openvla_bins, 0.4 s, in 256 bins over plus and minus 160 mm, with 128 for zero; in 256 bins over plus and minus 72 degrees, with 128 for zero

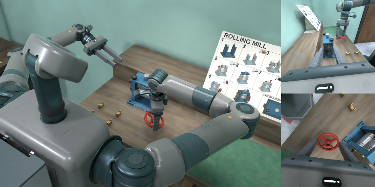R 62 114 1338, -2 64 77, -5 -77 64, 95. L -120 -157 1481, 77 61 -18, -55 49 -68, 44. Base. Camera 1008, 1 -77 -64

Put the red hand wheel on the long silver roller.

141 115 141 138 120 154 170 128 128 128 128 128 128 87 128 128 128
